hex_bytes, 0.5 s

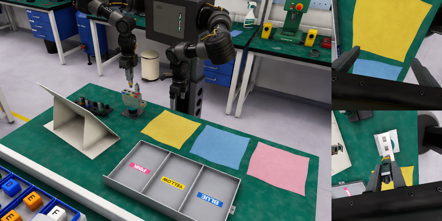R -189 677 1233, 0 100 0, 47 0 88, 21. L 72 741 1088, 0 100 0, 47 0 88, 110. Base. Camera 924, 1 59 81, 100 -1 0

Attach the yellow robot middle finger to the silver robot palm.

78F823907800800800FFF800800800800800800000800800800
